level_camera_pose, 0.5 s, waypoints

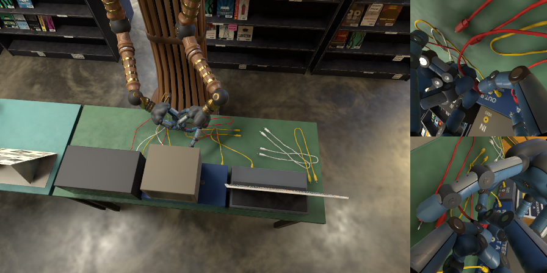R -156 1184 603, 83 41 -38, -16 -48 -86, 0, tips 0 16 153, 11 0 179, 0 -24 111, -10 0 179. L -147 1183 575, -68 67 -29, 67 73 12, 5, tips 0 13 163, 115 0 177, 1 -12 162, -115 0 177. Base. Camera 2061, -2 91 41, 100 3 0
R461796401583541462484452414000t500500500i500500500m500500500r500500500 L463796394432567471567573512005t500500500i500500500m500500500r500500500 B500500500

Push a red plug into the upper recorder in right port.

Rt500503498i484500490m500498502r515500491 L467794393432567471567573512015t500505500i506500497m500494500r494500497
